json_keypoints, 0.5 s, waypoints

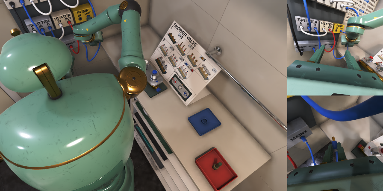R 578 -322 976, 39 -52 -76, -51 -81 30, 15. L 437 -89 1067, 83 -54 -13, -54 -84 0, 64. Base. Camera -300 -30 1762, 44 -33 -84, -53 -85 6
{"right": {"points": [531.2, -258.9, 1066.2, 587.1, -307.9, 970.4, 569.5, -335.8, 980.6]}, "left": {"points": [337.2, -24.7, 1081.9, 414.6, -124.4, 1066.5, 460.0, -53.9, 1066.8]}, "base": [0.0, 0.0, 0.000]}

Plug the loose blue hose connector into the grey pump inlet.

{"right": {"points": [575.3, -216.2, 1138.7, 640.7, -262.4, 1048.7, 640.8, -279.1, 1059.6]}, "left": {"points": [338.1, -25.0, 1083.4, 415.8, -124.5, 1068.2, 461.1, -53.8, 1068.4]}, "base": [0.2, 0.0, 0.001]}
